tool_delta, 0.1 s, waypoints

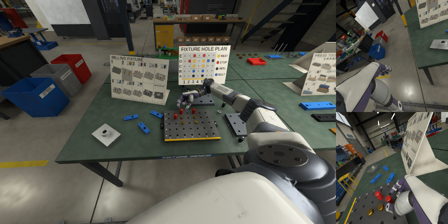R 89 491 502, -40 52 -76, -89 0 47, 16, tips 15 25 124, 15 68 125, 7 44 71, -10 40 63, -22 39 58. L -579 280 24, 0 100 0, 47 0 -88, 96, tips 15 12 123, 21 -106 124, 4 -106 125, -13 -107 122, -28 -104 102. Base. Head -28 47. Camera 1416, 0 73 69, 100 0 0

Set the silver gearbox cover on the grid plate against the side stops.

R555499473500500500499t500501500i501499500m500500502r500500503l501500502 L500500500 B500500500 E502500
